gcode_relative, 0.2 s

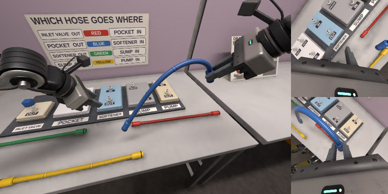R 426 -199 1111, 46 43 -77, 86 -42 28, 20. L 432 183 1001, 52 -23 -82, -74 -61 -30, 37. Base. Head 0 39. Camera 125 0 1264, 78 0 -63, 0 -100 0

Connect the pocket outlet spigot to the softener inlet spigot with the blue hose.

T1 G91 G1 X-7.6 Y-23.6 Z0.1 A-1.1 B0.0 C0.7 S0.2
T2 G91 G1 X-3.3 Y-18.3 Z-3.9 A2.1 B1.1 C-1.3 S36.9
